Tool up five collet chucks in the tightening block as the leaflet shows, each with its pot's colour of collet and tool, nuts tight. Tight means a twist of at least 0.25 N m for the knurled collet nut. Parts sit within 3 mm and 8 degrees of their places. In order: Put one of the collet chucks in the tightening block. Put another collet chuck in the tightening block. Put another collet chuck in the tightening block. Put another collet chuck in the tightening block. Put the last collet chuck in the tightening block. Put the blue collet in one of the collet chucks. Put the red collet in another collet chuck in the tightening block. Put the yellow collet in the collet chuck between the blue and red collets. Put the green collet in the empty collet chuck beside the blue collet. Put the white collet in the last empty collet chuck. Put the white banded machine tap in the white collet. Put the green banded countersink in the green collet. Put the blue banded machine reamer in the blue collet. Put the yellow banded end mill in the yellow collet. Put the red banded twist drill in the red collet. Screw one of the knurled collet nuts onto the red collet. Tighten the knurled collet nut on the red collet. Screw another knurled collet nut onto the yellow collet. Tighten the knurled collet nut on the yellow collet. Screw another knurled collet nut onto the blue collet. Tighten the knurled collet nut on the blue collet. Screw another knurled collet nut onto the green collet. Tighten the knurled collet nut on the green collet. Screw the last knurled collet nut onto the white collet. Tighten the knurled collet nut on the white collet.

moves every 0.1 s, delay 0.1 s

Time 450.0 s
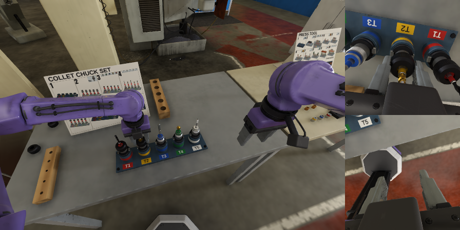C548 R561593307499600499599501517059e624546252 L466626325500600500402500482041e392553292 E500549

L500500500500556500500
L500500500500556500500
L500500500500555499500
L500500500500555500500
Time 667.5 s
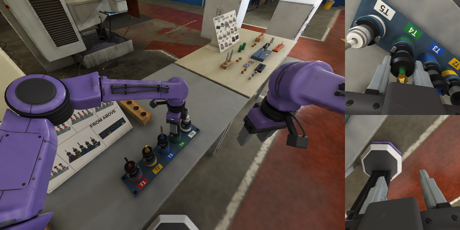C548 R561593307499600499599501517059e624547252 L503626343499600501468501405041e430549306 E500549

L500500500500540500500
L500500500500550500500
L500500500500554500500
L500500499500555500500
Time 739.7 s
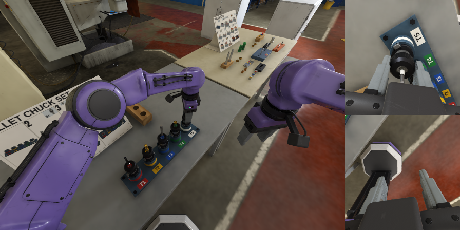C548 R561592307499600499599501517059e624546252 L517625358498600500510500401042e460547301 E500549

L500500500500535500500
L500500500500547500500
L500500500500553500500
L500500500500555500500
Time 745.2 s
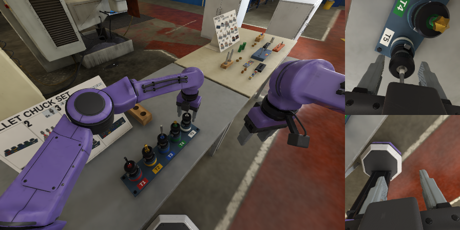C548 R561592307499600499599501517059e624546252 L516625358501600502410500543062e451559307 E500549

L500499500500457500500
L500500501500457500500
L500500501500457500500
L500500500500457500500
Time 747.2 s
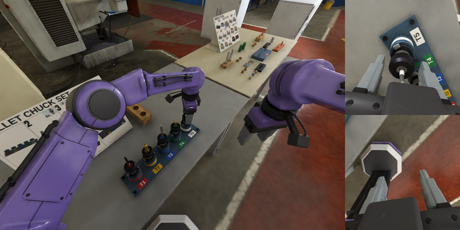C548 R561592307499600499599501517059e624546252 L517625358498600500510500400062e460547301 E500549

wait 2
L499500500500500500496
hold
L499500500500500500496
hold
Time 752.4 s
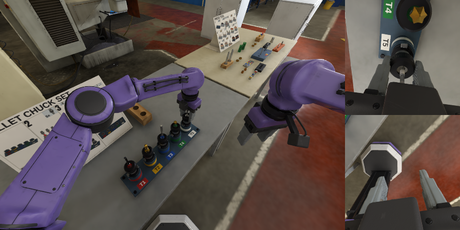C548 R561592307499600499599501517059e624546252 L516626358502600501433500574042e451557307 E500549

L500500500500537500500
L501500499500534500500
L501500499500532500500
L500500500500523500500
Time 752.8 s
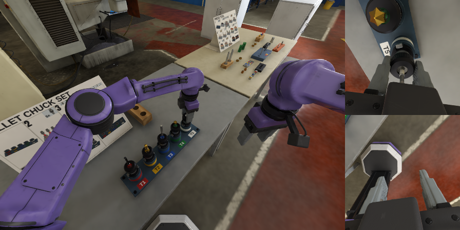C548 R561592307499600499599501517059e624546252 L516626358502600501470500596042e451559307 E500549

hold
L499500500499505500506
L499500500500501500500
hold
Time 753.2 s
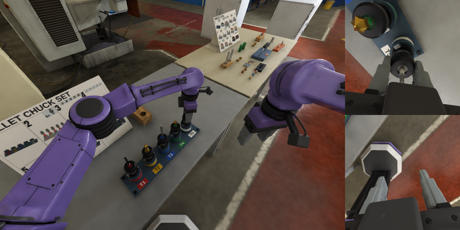C548 R561592307499600499599501517059e624546252 L516626358502600500490500600041e449566308 E500549

hold
hold
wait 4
L499500500500500500521
hold
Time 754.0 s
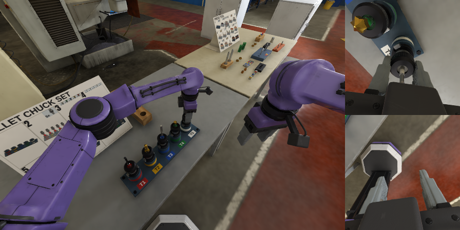C548 R561592307499600499599501517059e624546252 L516626358502600500490500600041e449567309 E500549

hold
hold
hold
hold
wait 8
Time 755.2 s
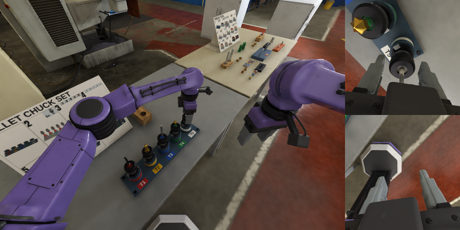C548 R561592307499600499599501517059e624546252 L516626358502600500490500600062e449567309 E500549

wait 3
L500500500500493500500
L500500500500481500500
L500500500500469500500
L500499500500461500500
L500499500500458500500
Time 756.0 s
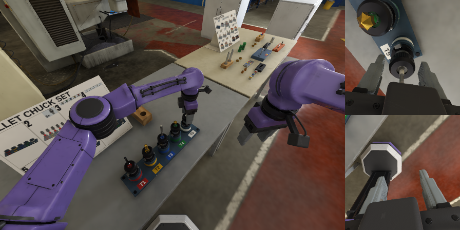C548 R561592307499600499599501517059e624546252 L516626358502600500480500598062e449566308 E500549

L500500499500457500500
L499500500500457500500
L500500499500457500500
L499499500500457500500
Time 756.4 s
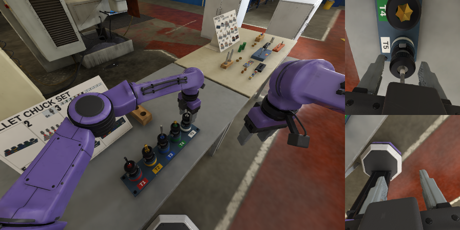C548 R561592307499600499599501517059e624546252 L516626358502600501440500580062e450562308 E500549

L500499500500457500500
L500500500500457500500
L500500500501457500500
L499500500501456500500
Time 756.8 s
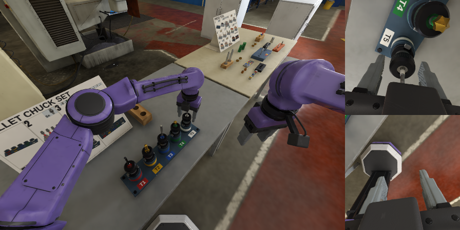C548 R561592307499600499599501517059e624546252 L516626357501600502408500540062e451559307 E500549

L499499500500456500500
L499500500500457500500
L500499500500457500500
L500500500500457500500
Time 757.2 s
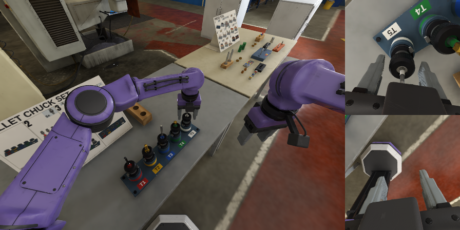C548 R561592307499600499599501517059e624546252 L516626357500600502400500494062e452556306 E500549

L500499500500457500500
L500500500500457500500
L500500500500457500500
L500500500500457500500
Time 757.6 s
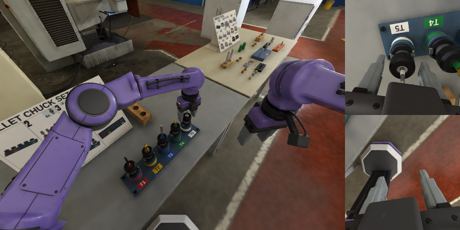C548 R561592307499600499599501517059e624546252 L517626357499600502411500455062e454553305 E500549

L499500500500457500500
L500499499500457500500
L500499499500457500500
L500500499500457500500
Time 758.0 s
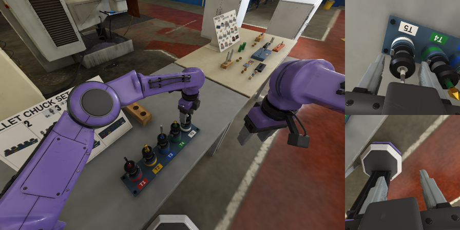C548 R561592307499600499599501517059e624546252 L517626358498600502445500416062e456551303 E500549

L499500500500457500500
L499500500500457500500
L500499500500464500500
L500499500500476500500
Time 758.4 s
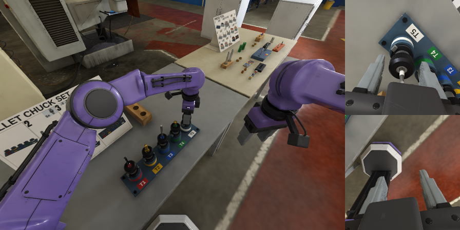C548 R561592307499600499599501517059e624546252 L517626358498600501489500401062e459548302 E500549

hold
L500500500
hold
hold
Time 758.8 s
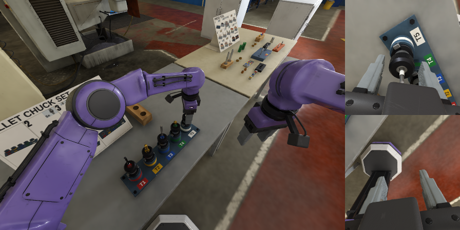C548 R561592307499600499599501517059e624546252 L517626358498600500510500400062e460548301 E500549

hold
hold
L500500500500500500496
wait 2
L500500500500500500496
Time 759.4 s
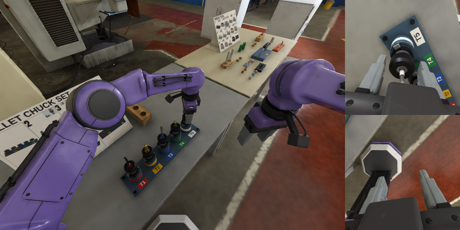C548 R561592307499600499599501517059e624546252 L517626358498600500510500400058e460548301 E500549

hold
L500500500500500500496
hold
L499500500500500500496
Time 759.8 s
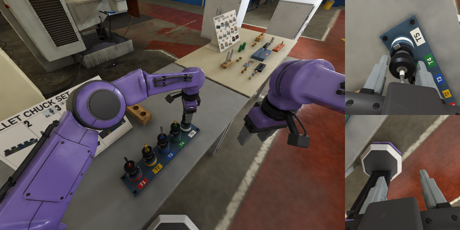C548 R561592307499600499599501517059e624546252 L517626358498600500510500400050e460548301 E500549

hold
L499500500500500500496
hold
L500499500500500500496
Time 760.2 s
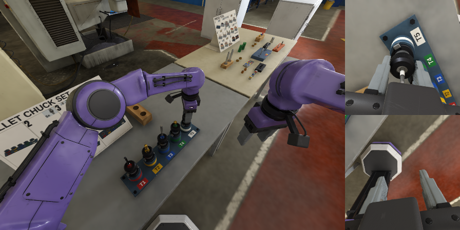C548 R561592307499600499599501517059e624546252 L517626358498600500510500400042e460548301 E500549

hold
L500499500500500500496
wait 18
L500500500500509500500
L500500500500525500500
L500500500500540500500
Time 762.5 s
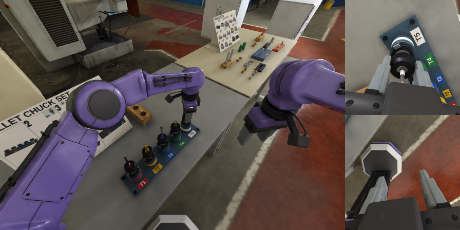C548 R561592307499600499599501517059e624546252 L517626358497600500509500400041e460548301 E500549

L500500500500550500500
L500500500500554500500
L500500500500555500500
L500500500500556500500
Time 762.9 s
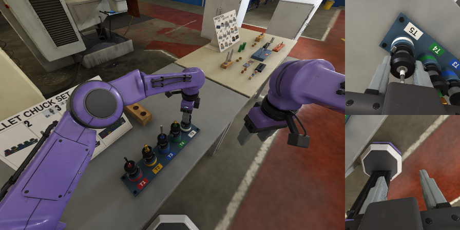C548 R561592307499600499599501517059e624546252 L517626358498600501470500405041e458549302 E500549

L500500500500556500500
L500500500500556500500
L500500500500556500500
L500500500500556500500
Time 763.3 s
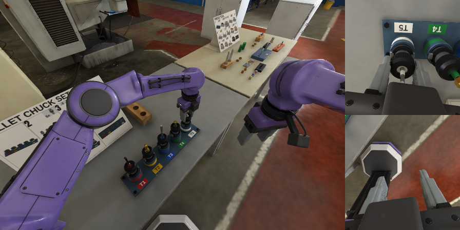C548 R561592307499600499599501517059e624546252 L517626358499600502421500438041e456551304 E500549

L500500500499556500500
L500500499499555500500
L500500499500555500500
L500500499500556500500
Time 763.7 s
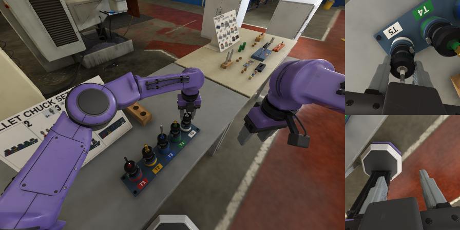C548 R561592307499600499599501517059e624546252 L517626358500600502400500500041e454554305 E500549

L500500499500556500500
L500500499500557500500
L500500500500495500500
L500500500500478500496
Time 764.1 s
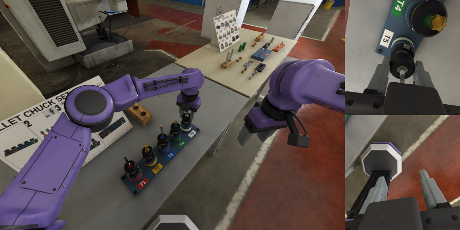C548 R561592307499600499599501517059e624546252 L516626358501600502417500555044e452556306 E500549

hold
hold
L500500500500497500506
L500500500500500500519
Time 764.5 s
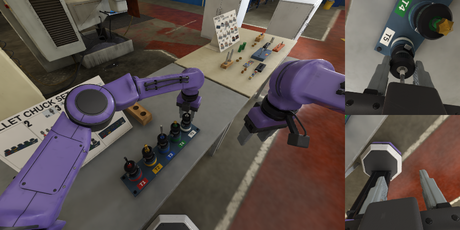C548 R561592307499600499599501517059e624546252 L516626358501600502408500539043e453555306 E500549

L500500500500501500500
hold
hold
hold
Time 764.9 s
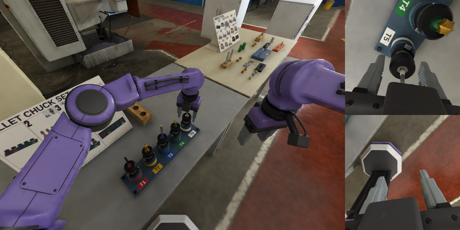C548 R561592307499600499599501517059e624546252 L516626358501600502408500539062e453555306 E500549

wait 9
L500500500500494500500
L499500500500482500500
L499500500500470500500
L500499500500462500500
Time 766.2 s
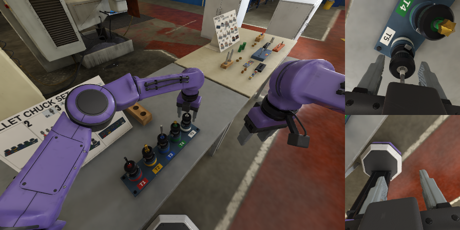C548 R561592307499600499599501517059e624546252 L516626358501600502407500537062e453555306 E500549

L500500499500458500500
L500499499500457500500
L500500499500457500500
L500500500500457500500
